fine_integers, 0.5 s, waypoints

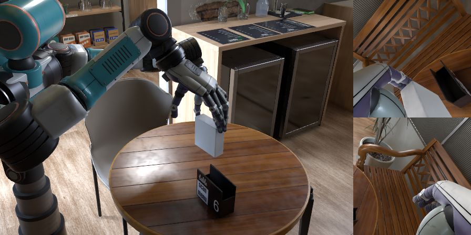R 601 -119 1124, 0 0 -100, 100 0 0, 93, tips 15 -10 122, 21 103 119, 4 105 123, -13 105 119, -28 101 98. L 594 115 978, 7 10 -99, -78 62 1, 92, tips 14 6 122, 24 -102 120, 6 -100 124, -8 -28 65, -17 -31 57. Camera 718 -816 1505, -21 85 -48, 97 23 0
60077,-11888,112361,22217,22208,-16,9310,1482,-971,12204,2128,10337,11907,393,10506,12291,-1256,10535,11947,-2838,10148,9843,59378,11516,97802,-13145,27313,910,9236,1402,600,12243,2366,-10229,11954,605,-10044,12363,-791,-2838,6536,-1701,-3058,5719

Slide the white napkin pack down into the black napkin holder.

60075,-11907,112360,22214,22217,-15,9310,1481,-970,12205,2128,10337,11907,393,10506,12291,-1256,10535,11947,-2838,10148,9844,63160,2247,97679,-11608,28084,686,7788,1601,-2698,12236,2353,-8913,12323,553,-8594,12442,-801,-2833,6380,-1652,-3081,5842
